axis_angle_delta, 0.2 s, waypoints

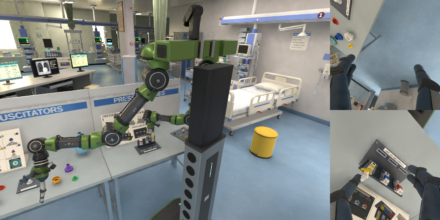R 465 -48 893, 0 0 -100, -53 85 0, 101, tips 0 -60 146, 12 58 147, -12 57 147. L 320 820 987, 18 44 -88, -89 -30 -34, 126, tips 0 75 145, 12 -73 147, -12 -73 147. Base. Camera -603 794 1717, 67 -63 -39, -68 -73 2

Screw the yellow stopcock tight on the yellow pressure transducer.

right position: -1.5 -0.5 -0.1; rotation: -0.89 -0.01 -0.46 0.1; gripper: 10.0; thumb: 0.0 0.0 0.1; index: 0.0 0.0 0.0; middle: 0.0 0.0 0.0
left position: 0.0 0.0 0.0; index: 0.0 0.0 0.0; middle: 0.0 0.0 0.0
base: 0.0 0.0 0.0
